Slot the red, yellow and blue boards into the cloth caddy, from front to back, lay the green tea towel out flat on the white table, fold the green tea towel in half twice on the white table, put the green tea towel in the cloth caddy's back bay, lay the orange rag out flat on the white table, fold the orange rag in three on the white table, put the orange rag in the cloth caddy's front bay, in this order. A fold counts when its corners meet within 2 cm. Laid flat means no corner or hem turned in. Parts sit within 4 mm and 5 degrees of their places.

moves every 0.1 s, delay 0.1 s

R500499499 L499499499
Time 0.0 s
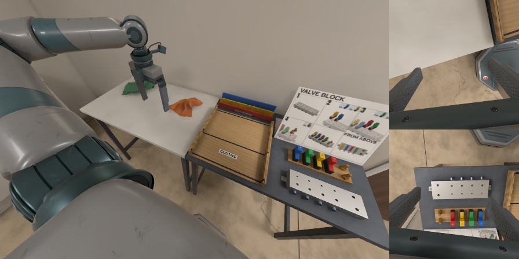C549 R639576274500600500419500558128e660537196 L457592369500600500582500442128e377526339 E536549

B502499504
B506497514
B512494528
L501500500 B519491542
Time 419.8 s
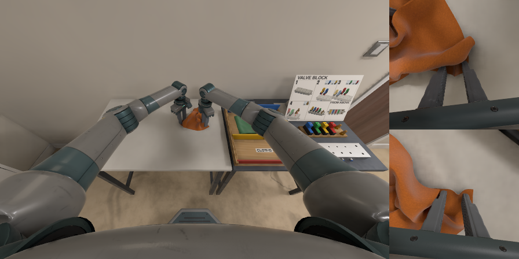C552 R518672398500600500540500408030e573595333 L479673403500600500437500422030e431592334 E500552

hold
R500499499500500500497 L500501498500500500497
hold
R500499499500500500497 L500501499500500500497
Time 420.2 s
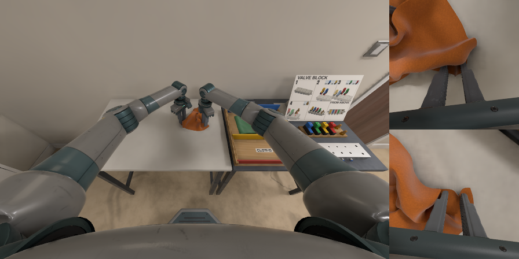C552 R518673398500600500540500408024e573595333 L479673403500600500437500422024e431593334 E500552

hold
R500499499500500500497 L500501498500500500497
hold
R500500499500500500497 L499501498500500500497
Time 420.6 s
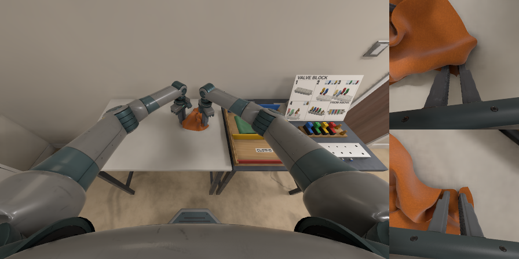C552 R518672398500600500540500408018e573595333 L479673403500600500437500422018e431592334 E500552

hold
R500499498500500500497 L499501498500499500497
hold
R500499499500500500497 L500501498500500500497
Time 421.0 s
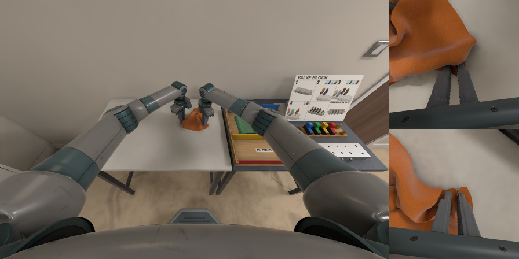C552 R518673398500600500540500408012e573595333 L479673403500600500437500422013e430593334 E500552

hold
R500499499500500500497 L500501498500500501497
hold
L500501498500500500497
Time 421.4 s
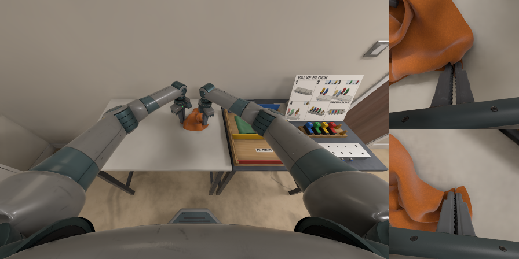C552 R518672398500600500540500408002e573595333 L479672403500600500437500422006e430593334 E500552

L499501498500500500500
L499501498
hold
hold
L499501498500500500490
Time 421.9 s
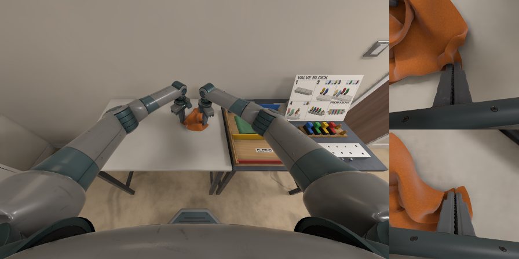C552 R518672398500600500540499408002e573595333 L479672403500600500437500422002e430593333 E500552

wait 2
R500497499 L500499498500499500500
R501494499500501500500 L500496498500498500500
R501489499500502500500 L500490497500496501500
R502483499501504500500 L499483497500494500500
R503475498501505500500 L499474497500491500500
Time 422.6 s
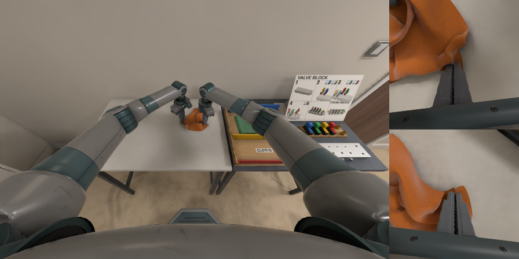C552 R518671397500600500539499408002e574595333 L479672403500600500439500421002e430592333 E500552

R503468498501507500500 L499468496499489500500
R503461497501508500500 L498462495500487500500e492484505
R503456496501509500500 L496459493500486500500
R504454495502509500500 L494456492502485499500
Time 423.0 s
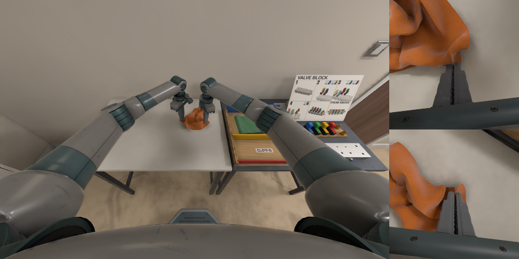C552 R519663397500600501532501405002e577592334 L479663402500600500448500415002e427590334 E500552

R505453495504509501500e516482504 L494455491504484499500
R505454495505509501500 L493453491505484498500
R504454495505509501500 L492452489505485498500
R504454495505509501500 L492451489505485498500
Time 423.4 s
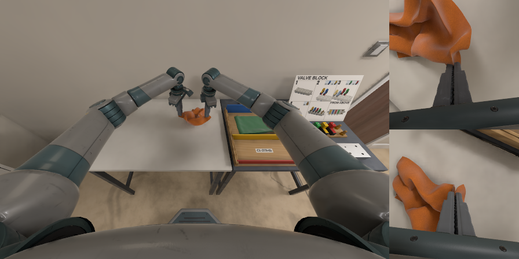C552 R520649396500600505523505403002e583587335 L477650400501600505463504407002e419586334 E500552

R502453495505509501500 L494451490505486498500
R502453494505509501500 L495452490505486498500
R502452494505508501500 L495452490505486499500
R503452494505506501500 L497453490505488499500
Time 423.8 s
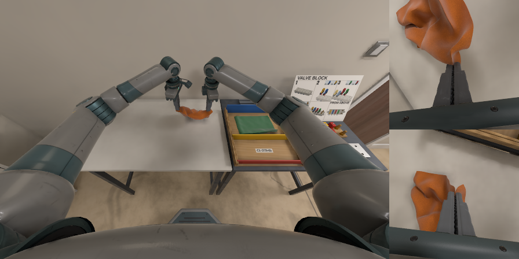C552 R521634395499599511513511401002e588582336 L475635397502599511478511403002e412582333 E500552

R504452494505505501500e510472505 L498453490505490499500e491479504
R503451495505504500500e511464506 L497452491504493499500e489469505
R502451494505503500500e511458506 L497451491504494500500e488463505
R502452493505503500500e511457505 L497451491504494500500e487457504
